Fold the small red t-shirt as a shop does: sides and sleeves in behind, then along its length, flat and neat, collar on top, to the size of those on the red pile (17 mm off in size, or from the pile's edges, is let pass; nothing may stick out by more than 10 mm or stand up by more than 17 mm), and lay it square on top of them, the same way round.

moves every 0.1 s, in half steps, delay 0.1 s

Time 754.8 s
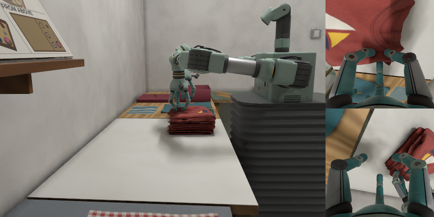C511 R527556621498599486497486401065t500459647i535520646m465520646e569505686 L519565589500600500416500445024t500519647i517490646m483490646e537505521

L503496503t500495500i496502500m504502500
L502496505t500495500i496502500m504502500
Lt500495500i496502500m504503500
L501498503t500495500i496502500m504503500
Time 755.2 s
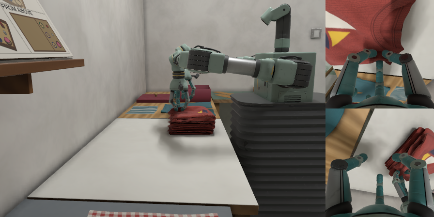C511 R527556621498599486497486401065t500459647i535520646m465520646e569505686 L519565590501600500416500446015t500514647i514492647m486492647e537505522

L501498503t500495500i496503500m505503500
Lt500494500i495503500m505503500
Lt500494499i495503499m506503499
L502496501t500493499i494503499m506504499
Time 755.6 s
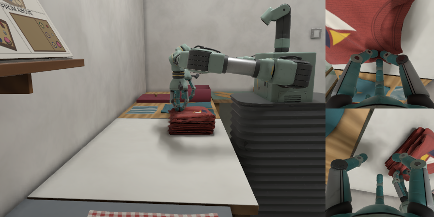C511 R527556621498599486497486401065t500459647i535520646m465520646e569505686 L519565591501600500416500446008t500509648i512493648m489493648e537505523

Lt500496499i493504499m507505499
Li496503498m504503498
Lt500487493i485509491m516510490
Lt500478487i475515482m526515481
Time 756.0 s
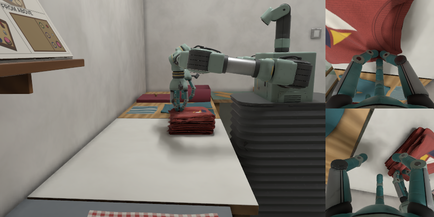C511 R527556621498599486497486401065t500459647i535520646m465520646e569505686 L519565591501600500416500446006t500509649i510494649m490494649e537505523

Lt500473483i469518475m532519474
Lm531519474
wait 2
L503494497502500501500
L504490495504498502500
L505484494508498501500
L505480494510500502500
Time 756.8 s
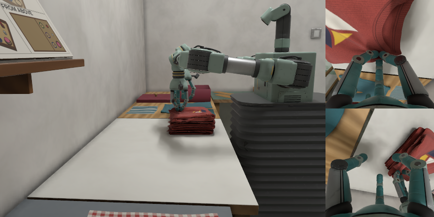C511 R527556621498599486497486401065t500459647i535520646m465520646e569505686 L519565591500600501416501445003t500507648i509494648m492494648e537505522

L506478492511500500500
L508476492511500500500
L507478490513500499500
L507478490513500499500
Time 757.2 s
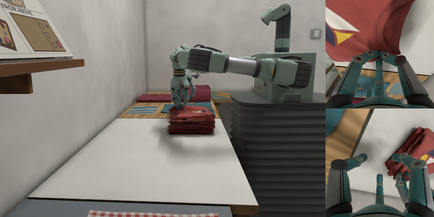C511 R527556620498599486497486401065t500459647i535520646m465520646e569505686 L520562590500600505416503445003t500507648i509494648m492494648e537505519

L506480487515500500500
L507480485515500500500
L508482486515500500500
L507482484515500500500
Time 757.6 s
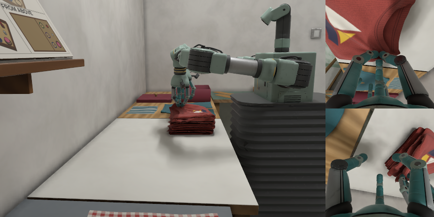C511 R527556621498599486497486401065t500459647i535520646m465520646e569505686 L520559589500599513417507445003t500507648i509494648m492494648e537505513

L507484484515500500500
L506484483515500500500
L507488484515500500500
L507490484513500499500
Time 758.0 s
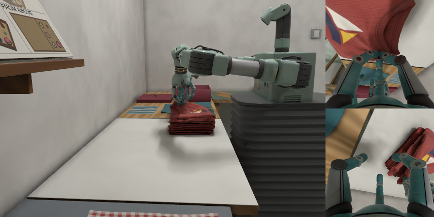C511 R527556621498599486497486401065t500459647i535520646m465520646e569505686 L521557587499598521416511446003t500507648i509494648m492494648e537506507

L506492483513500499500
L505492485511500500500
L504494486511500500500
L505496489
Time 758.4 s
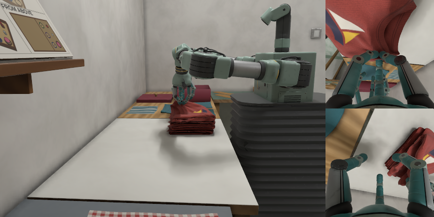C511 R527556621498599486497486401065t500459647i535520646m465520646e569505686 L522556585500596528417515447003t500507648i509494648m492493648e537509500

L504498491
hold
L502496496502500501500
hold
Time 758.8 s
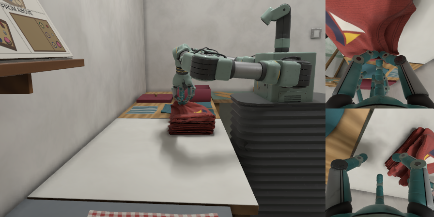C511 R527556620498599486497486401065t500459647i535520646m465520646e569505686 L522556584500595530416516447003t500507648i509494648m492493648e538510498

hold
L503498499
hold
R502498496500494500500 L503498497503500499500
R501498492497490501500 L502496495505502498500
R500498489497482503500 L503494493507502499500
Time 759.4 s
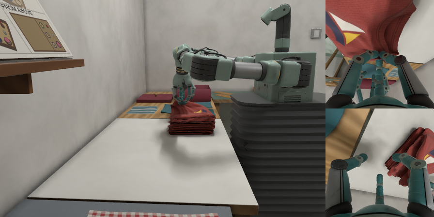C511 R527556620498599486498486401065t500459647i535520646m465520646e568505686 L522556584499595531416517448003t500507648i509494648m492493648e538511498

R502496486497478503500 L502494490509500500500
R500496485498474505500 L503494488509500500500
R501496483497472507500 L503494488509500500500
R501498483495470506500 L506494487511500500500
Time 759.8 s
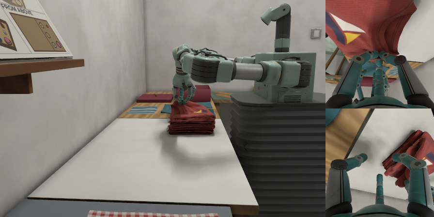C511 R527556619499599484508485402065t500459647i535520646m465520646e568506685 L522555583500594535416519449003t500507648i509494648m492493648e538512495

R502498481494466508500 L506494487511500500500
R502498481494464508500 L505494485513500501500
R503498479494462508500 L505492485513500499500
R501498478493460510500 L505492485515500500500
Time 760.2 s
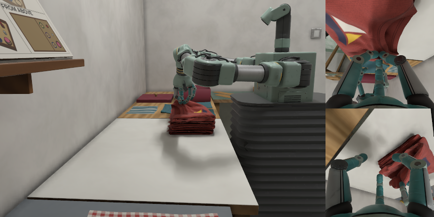C511 R527556616497598481528482405065t500459647i535520646m465520646e567509685 L523555581500591540416522450003t500507648i509494648m492493648e539515490

R501498478493460510500 L505492485515500500500
R501498478495458511500 L505492485515500500500
R501496478495458511500 L505492485515500500500
R501498478496458509500 L506494483513500499500
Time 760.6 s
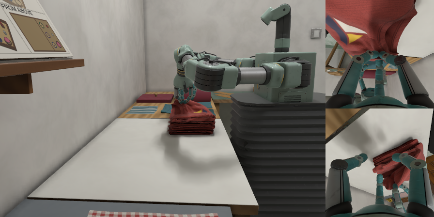C511 R527556613497597477545481413065t500459647i535520646m465520646e566512684 L523554580500588547416526452003t500507648i509494648m492493648e540518486

R501496478494460508500 L505492485513500499500
R501498478494462508500 L507494485513500499500
R502498481494462508500 L506494487513500499500
R502498481494464508500 L506492487513500501500
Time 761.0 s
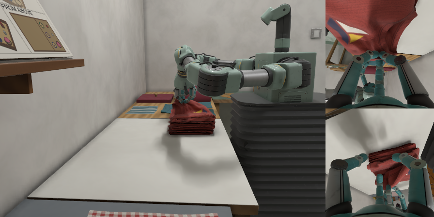C511 R527556610498597474564482425065t500459647i535520646m465520646e565514683 L524553578500585553416529453003t500507648i509494648m492493648e542521481

R501498483494466508500 L504494486511500500500
R500498485494470508500 L503494488511500500500
R500496485497474507500 L504494491511500500500
R501498487498478505500 L504496491509500500500
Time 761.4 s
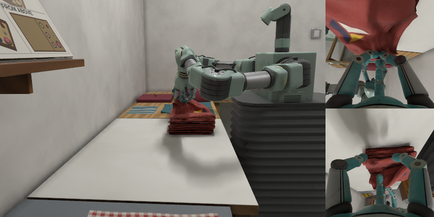C511 R526556607499596471577483439065t500459647i535520646m465520646e564517682 L524552576500581558416532455003t500507648i509494648m492493648e544524477

R500496489498480505500 L504496491
R501498492 L502496495504500500500
L503496497
hold
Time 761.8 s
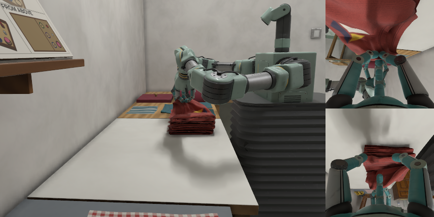C511 R526556605499595469585484449065t500459647i535520646m465520646e563519681 L524552575500579561416534457003t500507648i509494648m492493648e545526475

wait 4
L502498501
hold
hold
R502496496502498501500t500508500i493496500m507496500
R501496492504498500500t500512500i490494500m510494500
R499496487506498501500t500512500i490494500m510494500
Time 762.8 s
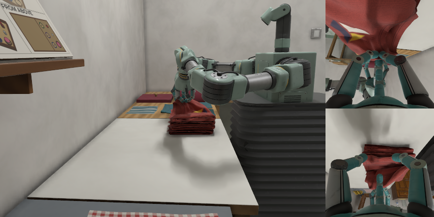C511 R526556605499595469585485450058t500463647i532519646m468519646e562519680 L524552575500579562416534457003t500507648i509494648m492493648e545526475

R499498482506500501500t500512500i490494500m510494500
R499500478508500501500t500512500i490494500m510494500
R498502475509500500500t500510500i490494500m510494500
R497502472511500500500t500505498i493496497m507496497
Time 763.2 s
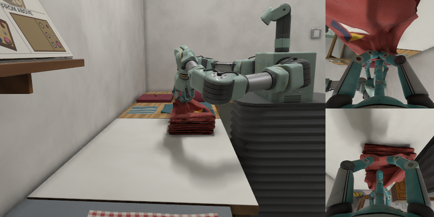C511 R526557603499596473585486450029t500479647i520512647m480512647e560517677 L524552575500579562416534457003t500507648i509494648m492493648e545526475

R498504471512500499500t500503500i498499500m502499500
R497504468513500499500t500505498i495497498m505497498
R497506468513500499500t500512495i486492493m513492493
R497506468513500501500t500501500i499499500m501499500
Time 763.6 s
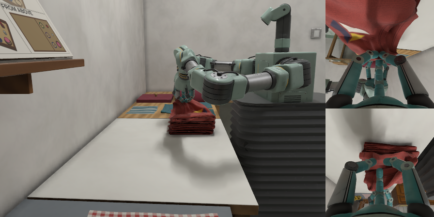C511 R525557599500598478585489449019t500484646i515509646m484509646e557515673 L524552575500579562416534457003t500507648i509494648m492493648e545526475

R499508469513500501500t500505498i493496497m507496497
R499508469511500500500t500493504i507504505m493504505
R499510469509500500500
R498512471509500500500
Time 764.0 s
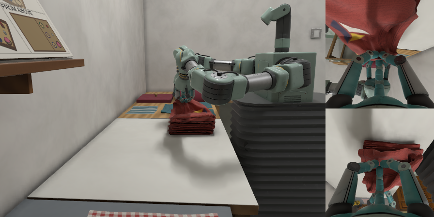C511 R524559594500599485585492448005t500489644i509505643m491505643e553513666 L524552575500579562416534457003t500507648i509494648m492493648e545526475

R499512473i503502501
R500512471506500501500t500499500
R502512470506500501500m496503501
R502514470507500499500m494505502
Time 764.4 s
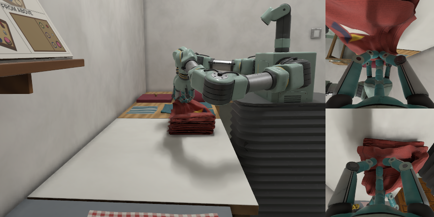C511 R523561591500599488585494448014t500483647i515508647m490505645e551513662 L524552574500579561416534457002t500507648i509494648m492494648e545526474

R504512471507498499500m492507503
R506512472509498500500m491509503
R508512473m490510503 Lm529519475
Rm491511503
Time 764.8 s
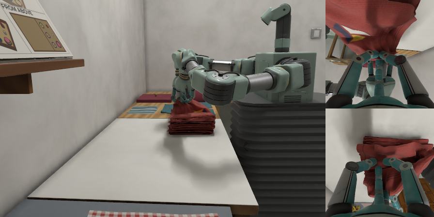C511 R522563589500599490584494447015t500483647i515509647m488503646e549514659 L525552573500579562416534457002t500507648i509495648m493494648e546527474

Rm491512503
R513502482m490512503
Rm490513502
Rm490513502
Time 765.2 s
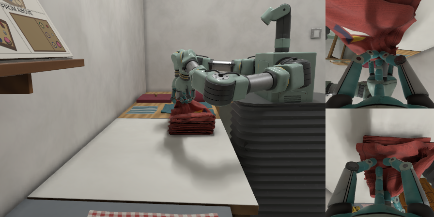C511 R522564588501599489584494446016t500483647i515509647m487506646e549514658 L525552573500579561416533457002t500507648i509495648m493494648e546527473

Rm490513502
R514502482m489513502
R520502480514494504500
R523502482515492505500
R523500488517492506500m489512503
R521498496m489513503
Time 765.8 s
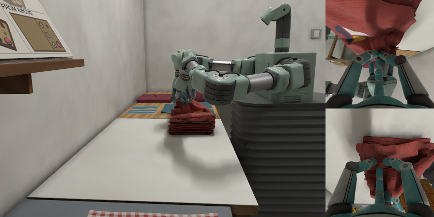C511 R522564588500600491584495446018t500483647i515509647m486507646e549513658 L525552573500579561416533457002t500507648i509494648m493493648e546527473

R519498506
R517496512m491513502
R516496514
R514496513m495511501 L493494510
